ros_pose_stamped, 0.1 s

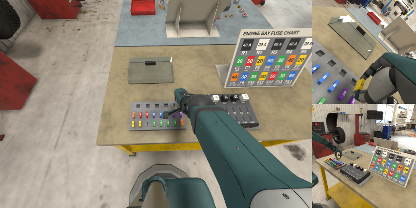R 46 491 111, 0 0 -100, 1 100 0, 13, tips 15 27 124, 15 66 125, 6 44 63. Base. Head 88 62. Camera -59 237 613, 2 47 -88, 100 -3 0
pose: {position: {x: 0.0465, y: 0.4915, z: 0.1108}, orientation: {x: 0.003, y: 1.000, z: 0.001, w: 0.000}}
gripper: {position: 0.0132}
thumb: {thumb_x: 0.0148, thumb_y: 0.0268, thumb_z: 0.1244}
index: {index_x: 0.0154, index_y: 0.0658, index_z: 0.1253}
middle: {middle_x: 0.0063, middle_y: 0.0443, middle_z: 0.0631}
base: {forward: 0.0000, left: 0.0000, turn_left: 0.000}
head: {pan: 1.536, tilt: 1.082}

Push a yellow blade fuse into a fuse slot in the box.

pose: {position: {x: 0.0469, y: 0.4914, z: 0.1105}, orientation: {x: 0.003, y: 1.000, z: 0.000, w: 0.000}}
gripper: {position: 0.0000}
thumb: {thumb_x: 0.0157, thumb_y: 0.0394, thumb_z: 0.1215}
index: {index_x: 0.0170, index_y: 0.0537, index_z: 0.1221}
middle: {middle_x: 0.0063, middle_y: 0.0439, middle_z: 0.0633}
base: {forward: 0.0585, left: 0.0000, turn_left: -0.001}
